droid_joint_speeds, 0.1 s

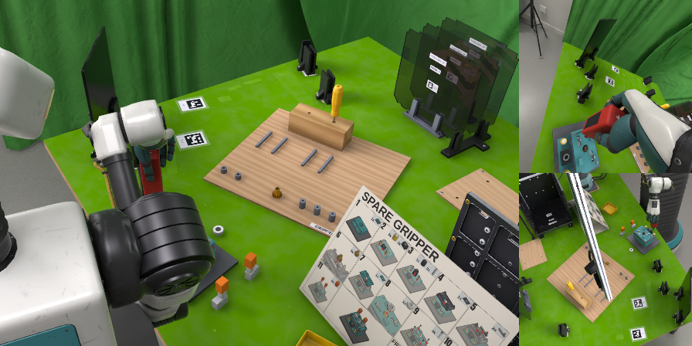R joints 22 1 110 -10 -97 13, 501 -266 288, -1 0 -100, 95 -30 -1, 36, tips 14 22 124, 21 72 126, 4 74 126, -12 62 121, -28 67 109. Torso joints 457. Base. Camera -435 -99 1088, 69 -31 -66, -39 -92 3

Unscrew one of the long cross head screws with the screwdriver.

[0.03, -0.01, -0.01, -0.01, -0.03, -0.01, 0.78, 0.000, 0.000, 0.000, 0.000, 0.000, 0.000, 0.000, 0.000, 0.000, 0.000, 0.000, 0.000, 0.000, 0.000, 0.000, 0.000, 0.000, 0.000, 0.00]
